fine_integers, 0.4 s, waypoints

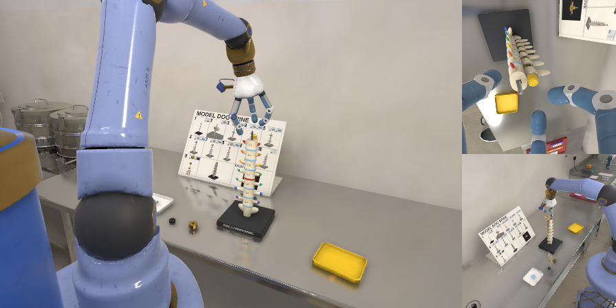R 541 -188 324, 17 -24 -95, 55 -78 30, 47, tips 0 -55 147, 17 10 139, -17 10 139. Base. Camera -270 -190 525, 93 8 -35, 10 -99 4
54067,-18753,32404,27150,8627,1328,4685,0,-5495,14723,1687,970,13885,-1739,961,13937,0,0,0

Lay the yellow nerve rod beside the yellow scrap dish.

53590,-18575,31316,22948,12284,3712,4982,0,-5717,14738,1799,980,13998,-1904,1038,14116,0,0,0
